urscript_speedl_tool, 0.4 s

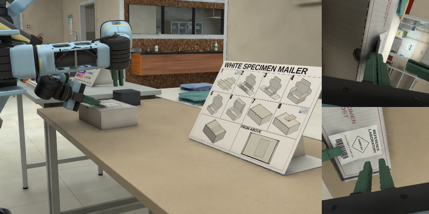R -171 164 1487, 6 100 4, 84 -8 54, 14. L -258 240 1463, 79 36 49, 30 -93 19, 0. Base. Camera 331, 0 17 98, 100 0 0

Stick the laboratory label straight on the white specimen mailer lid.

speedl(in_tool([0.045, -0.032, 0.099, 0.09, 0.01, 0.00]), a=5) # right
rq_move(167) # right
speedl(in_tool([0.000, 0.000, 0.000, 0.00, 0.00, 0.00]), a=5) # left
rq_move(245) # left
set_base([0.000, 0.000, 0.000])
